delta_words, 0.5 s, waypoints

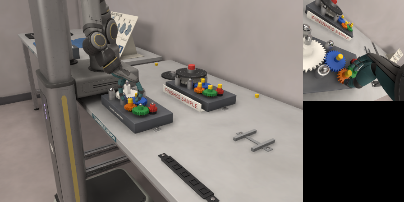R -74 366 878, 0 100 0, 100 0 -6, 35, tips 12 16 105, 18 64 105, 4 64 106. Base. Camera 457, 0 40 92, 100 0 0

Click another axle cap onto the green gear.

R right 70 up 40 away 10 tipaway 0 open 1t500499500i500501500m500501500
